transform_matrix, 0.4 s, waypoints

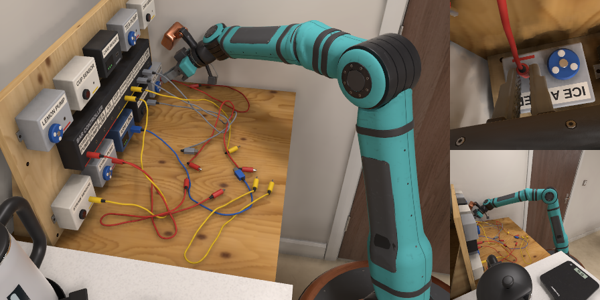R 533 -751 57, 74 -29 -61, 36 93 -1, 11. Camera 555 428 738, -13 -75 -65, -98 18 -1
matrix: -0.567 0.359 0.741 0.533 0.210 0.933 -0.292 -0.751 -0.796 -0.010 -0.605 0.057; gripper: 0.011

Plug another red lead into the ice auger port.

matrix: -0.568 0.360 0.740 0.531 0.211 0.933 -0.291 -0.750 -0.795 -0.009 -0.606 0.056; gripper: 0.026
